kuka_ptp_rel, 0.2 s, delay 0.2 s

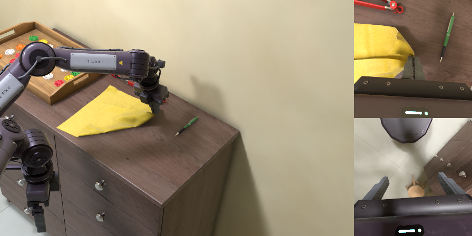R joints 150 10 -100 112 -63 54 -160, 304 44 156, 0 0 -100, 0 100 0, 110. L joints -49 145 17 56 -53 42 -18, 632 518 65, 23 12 -97, 76 -64 10, 2. Torso joints 561. Camera 460 -672 1079, 16 74 -65, 99 -13 9

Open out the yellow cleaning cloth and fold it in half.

R: PTP_REL {A1 0.01, A2 0.01, A3 0.05, A4 0.04, A5 0.00, A6 0.00, A7 0.05}
L: PTP_REL {A1 -1.09, A2 -0.74, A3 0.84, A4 1.21, A5 1.40, A6 -2.24, A7 1.29}
L: GRIP(20.0)
